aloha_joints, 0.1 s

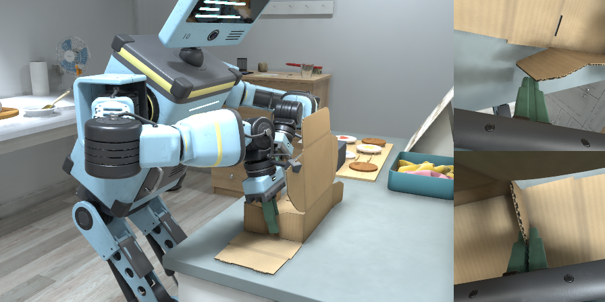R joints 122 57 -95 125 74 -81 71, 479 -245 28, 27 -1 -96, -3 -100 0, 2. L joints 104 42 -80 132 -98 62 -94, 369 29 36, -1 -58 -82, -2 -82 58, 0. Torso joints 353. Base. Camera 780 -1100 447, -42 87 -27, 90 44 1
[1.816, 0.735, -1.394, 2.298, -1.710, 1.084, -1.638, 0.00, 2.131, 0.997, -1.651, 2.175, 1.292, -1.421, 1.234, 0.02, 0.353, 0.000, 0.000, 0.000]

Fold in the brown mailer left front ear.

[1.822, 0.717, -1.384, 2.233, -1.665, 1.089, -1.700, 0.00, 2.126, 0.995, -1.654, 2.167, 1.302, -1.417, 1.225, 0.00, 0.352, 0.000, 0.000, 0.000]
